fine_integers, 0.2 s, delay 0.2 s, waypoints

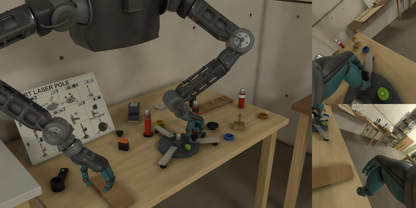R 299 -308 122, 0 0 -100, 75 67 0, 48, tips 15 15 124, 21 78 126, 4 78 125, -12 79 121. L 208 221 48, -1 0 -100, -10 -100 0, 23, tips 15 -20 125, 15 -73 126, 7 -44 74, -10 -40 66. Base. Camera 1099 -698 805, -71 56 -42, 63 78 -2
29925,-30806,12213,12813,28647,-9,4810,1464,1510,12420,2099,7841,12552,405,7800,12541,-1217,7850,12126,20842,22084,4816,-31352,1558,87,2321,1531,-2011,12494,1462,-7305,12578,651,-4360,7400,-1003,-4019,6582,0,0,0

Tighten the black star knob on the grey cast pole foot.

29954,-30831,12175,12870,28588,-12,4791,1477,1424,12388,2101,7823,12551,408,7795,12545,-1211,7782,12125,20775,21879,4813,-31035,-4749,77,2180,1587,-2097,12396,1456,-7191,12541,646,-4374,7427,-1001,-4019,6593,-4,-16,1
